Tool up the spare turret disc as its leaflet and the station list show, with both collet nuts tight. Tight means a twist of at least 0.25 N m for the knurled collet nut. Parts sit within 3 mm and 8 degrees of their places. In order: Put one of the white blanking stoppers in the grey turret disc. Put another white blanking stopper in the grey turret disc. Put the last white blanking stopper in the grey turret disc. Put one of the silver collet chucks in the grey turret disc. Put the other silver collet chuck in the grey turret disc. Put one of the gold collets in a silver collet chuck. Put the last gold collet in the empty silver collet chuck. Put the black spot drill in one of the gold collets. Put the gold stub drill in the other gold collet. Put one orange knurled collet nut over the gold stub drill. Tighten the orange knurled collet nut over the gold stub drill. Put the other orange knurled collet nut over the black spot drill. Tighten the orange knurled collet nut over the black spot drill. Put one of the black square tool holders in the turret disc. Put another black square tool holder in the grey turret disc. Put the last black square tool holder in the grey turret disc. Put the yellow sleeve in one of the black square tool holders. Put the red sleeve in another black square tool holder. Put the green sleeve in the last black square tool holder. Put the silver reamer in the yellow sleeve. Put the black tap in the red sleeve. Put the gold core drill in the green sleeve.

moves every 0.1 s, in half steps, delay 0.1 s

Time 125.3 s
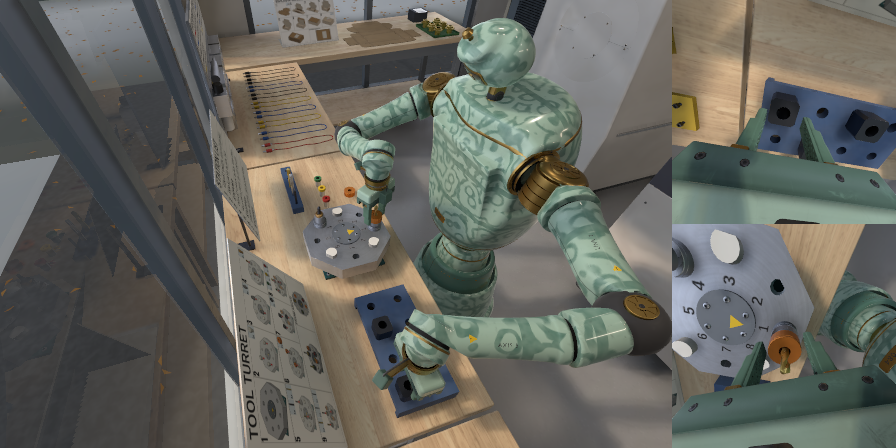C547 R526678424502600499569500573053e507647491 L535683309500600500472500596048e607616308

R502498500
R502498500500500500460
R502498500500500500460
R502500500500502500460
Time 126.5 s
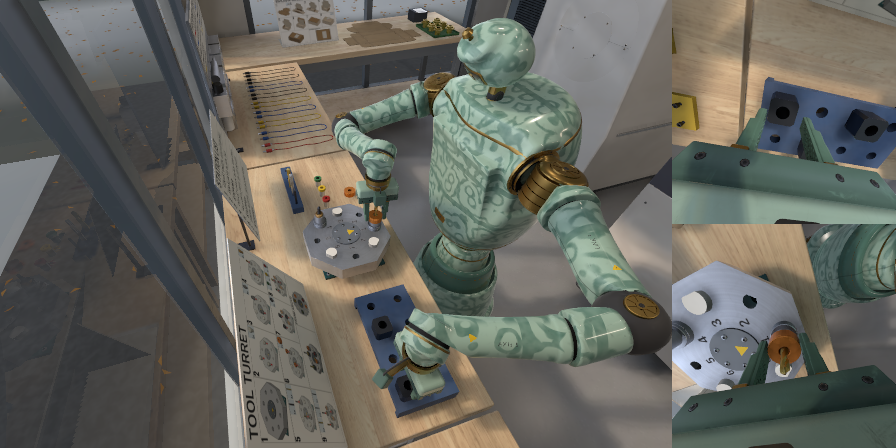C547 R526678424501600498600499503041e504640492 L535683309500600500472500596048e607617308

R500498498501620496500e491458502
R500498498501620496500
R500498498500622498500
R500498498500622498500
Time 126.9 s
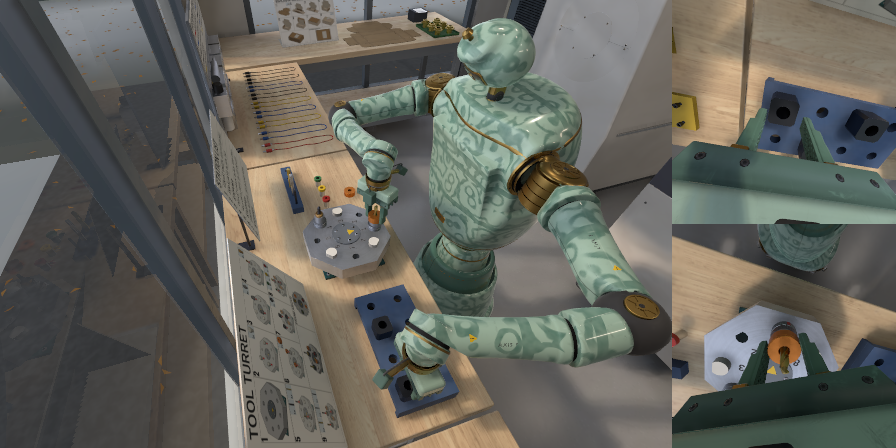C547 R526678424502600499565498424041e502630493 L535683309500600500472500596048e607617308

R498498500500620498500e498462502
R498498500500620498500
R500498500500622498500
R500498500500622498500
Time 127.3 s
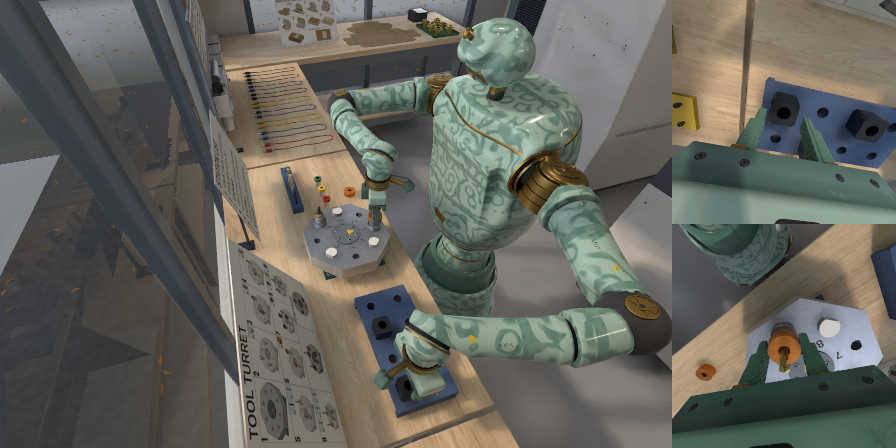C547 R527679424502600499481499402041e501621493 L535683309500600500472500596048e607616308

R500498502502620498500
R500498502502620498500
R500498502503620497500e503464497
R502498502501620496500
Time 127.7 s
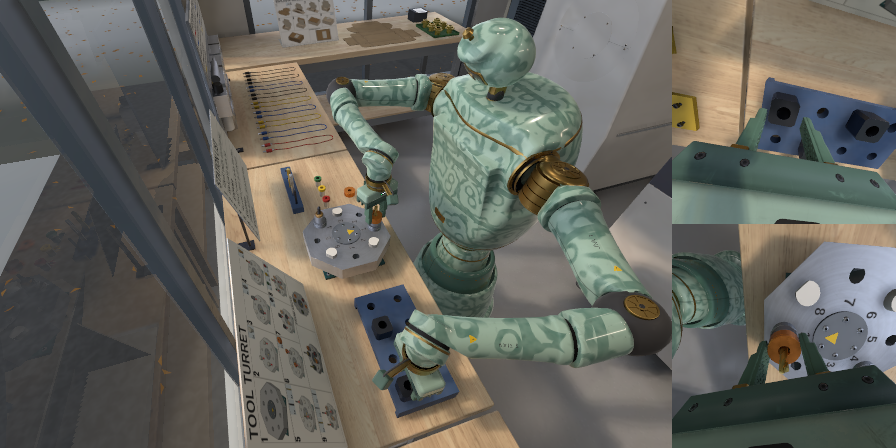C547 R526679423501600499412500453041e502611492 L535683309500600500472500596048e607616308

R502498502501620496500
R503498503501622496500
R503498503501622496500
R503498503501620496500
